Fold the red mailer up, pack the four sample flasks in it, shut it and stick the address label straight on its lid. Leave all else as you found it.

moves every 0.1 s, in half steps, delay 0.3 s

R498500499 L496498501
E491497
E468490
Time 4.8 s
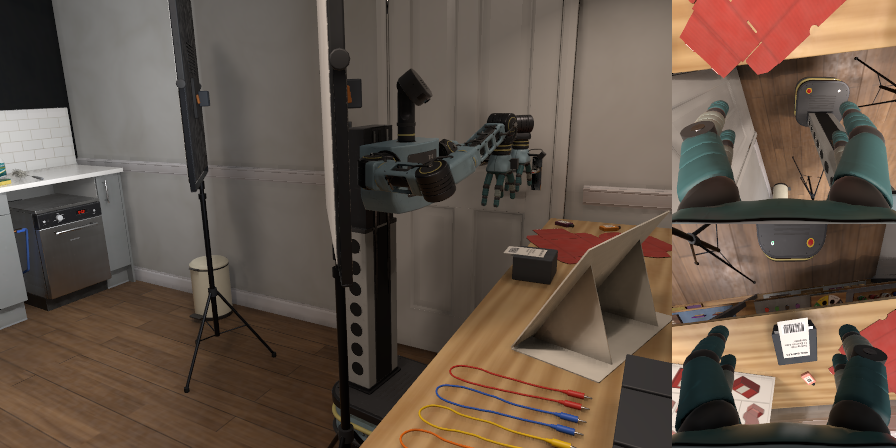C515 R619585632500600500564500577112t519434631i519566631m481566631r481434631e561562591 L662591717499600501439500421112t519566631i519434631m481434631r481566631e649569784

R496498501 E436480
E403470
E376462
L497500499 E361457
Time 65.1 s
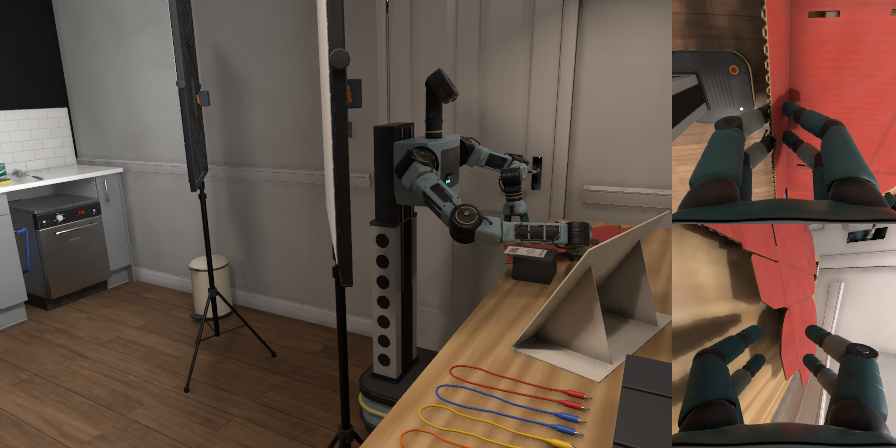C515 R688628641545539580521408533044t519470631i519530631m481530631r481470631e588600616 L661638709512599490585484449000t519504630i519491631m481492631r481504630e681585785

L498502501500500500500
hold
hold
R501498510 L498502501
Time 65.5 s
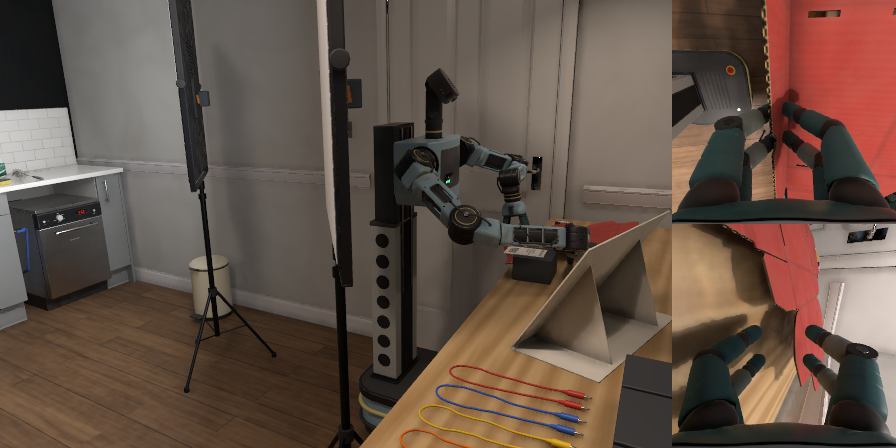C515 R688629642546538580520408533044t519470631i519530631m481530631r481470631e588600616 L661638709514599490584483449000t519504630i519491631m481492631r481504630e681586785

R506498521499498496500
R509498531496498495500
R513496536496498495500
R513496542496496495500
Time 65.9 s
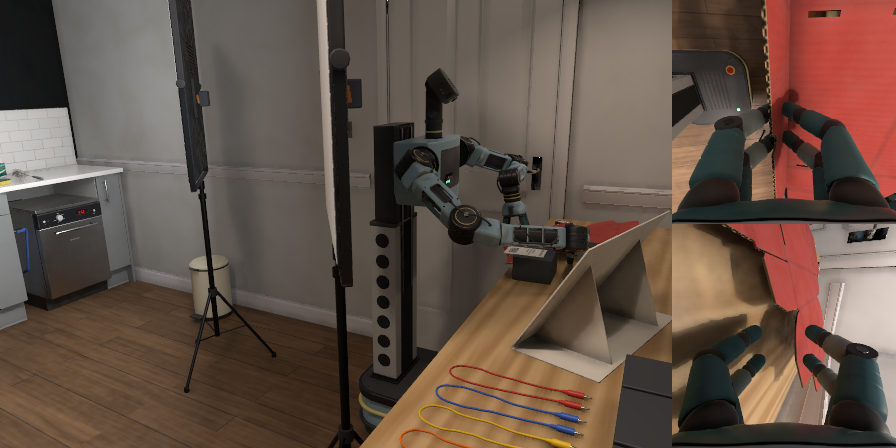C515 R688629643545538580520408533044t519470631i519530631m481530631r481470631e588600616 L661638709514598490584483449000t519504630i519491631m481492631r481504630e681586785

R514496546496496493500
R513498548495496491500
R513498548495496491500
R510500547497496490500
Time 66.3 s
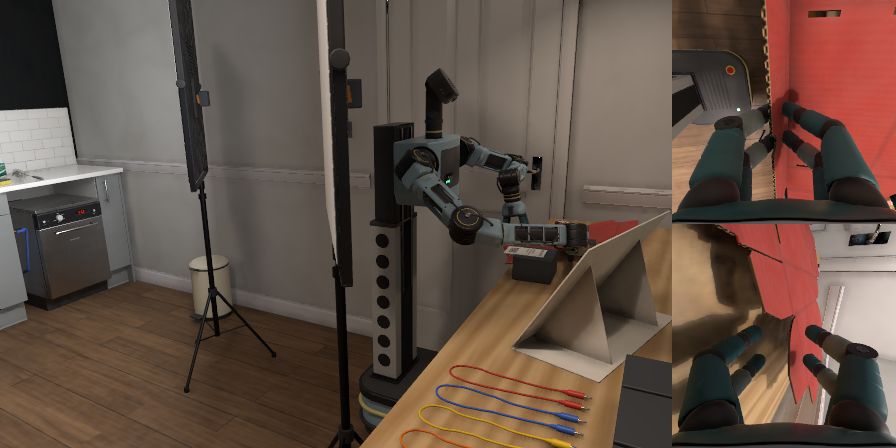C515 R690629648545539580517408535044t519470631i519530631m481530631r481470631e589601617 L661638709514598490584483449000t519504630i519491631m481492631r481504630e681586785

R510500545496496493500 Lt500478487i500537469m500537470r500467474
R507500542496498493500
R505498536
R503498524
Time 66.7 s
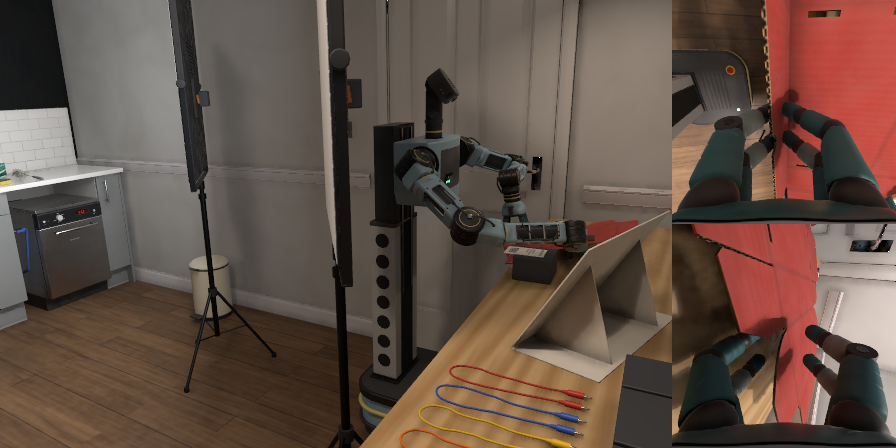C515 R693629657545539580511408538044t519470631i519530631m481530631r481470631e591603620 L661638709514598489584483449000t519504630i519491630m481492631r481504630e681586785

R501500510499500498500
hold
R498500501
hold
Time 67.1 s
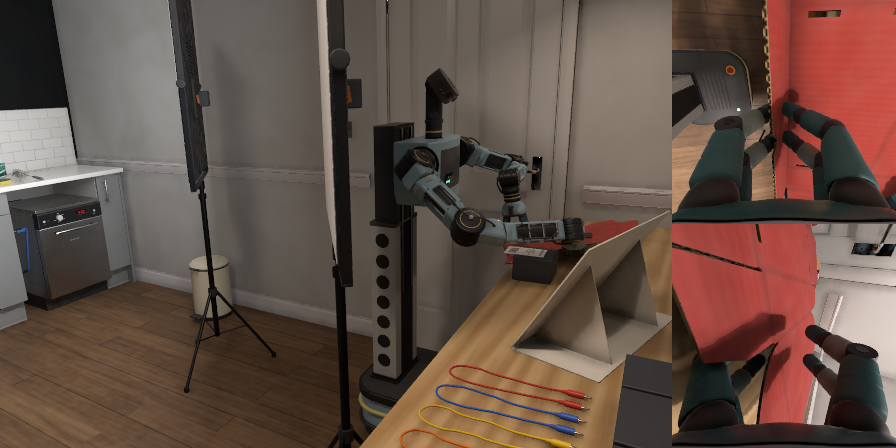C515 R694629662546539580509409539044t519470631i519530631m481530631r481470631e592604621 L661638709514598490584483449000t519504630i519491630m481492630r481504630e681586785

hold
L500500500
L500498500501500502500
L502496499501500504500
L502494499503500503500
L501494498503500503500
